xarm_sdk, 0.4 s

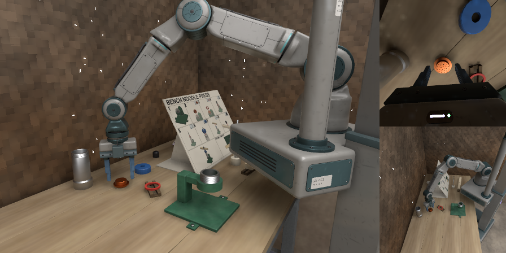R 311 533 35, 0 -1 -100, -10 -100 1, 62. Base. Camera -492 561 390, 92 -30 -24, -31 -95 0
arm.set_servo_cartesian([310.6, 532.6, 35.1, 179.4, 0.2, -5.6])
arm.set_gripper_position(476)
base.move(0.0, 0.0, 0.0)

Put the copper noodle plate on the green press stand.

arm.set_servo_cartesian([310.5, 532.2, 23.1, 179.5, 0.2, -5.6])
base.move(0.2, 0.0, 0.0)
